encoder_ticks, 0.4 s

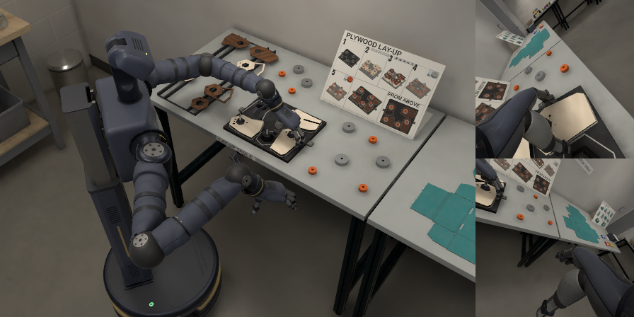R joints 82 107 -68 131 -95 66 -153, 382 -419 155, 0 0 -100, 100 0 0, 96, tips 15 -12 123, 21 106 124, 4 106 125, -13 107 122, -28 104 102. L joints 74 20 -77 86 66 -59 15, 590 -40 30, 1 -1 -100, -64 77 -1, 81, tips 16 3 125, 24 -92 125, 6 -95 125, -10 -43 56, -22 -41 51. Torso joints 625. Base. Camera 39 -1302 1351, 18 67 -72, 95 -31 -4
2983,3266,1279,3536,971,2802,310,96,15,-12,123,21,106,124,4,106,125,-13,107,122,-28,104,102,2895,2274,1171,3022,2796,1372,2217,81,16,3,125,24,-92,125,6,-95,125,-10,-43,56,-22,-41,51,625,0,0,2048

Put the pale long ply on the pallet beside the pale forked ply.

2983,3266,1279,3537,971,2803,311,96,15,-12,123,21,106,124,4,106,125,-13,107,122,-28,104,102,2942,2296,1181,3048,2827,1332,2247,93,15,7,125,24,-101,125,6,-100,125,-10,-42,59,-22,-41,54,626,0,0,2048
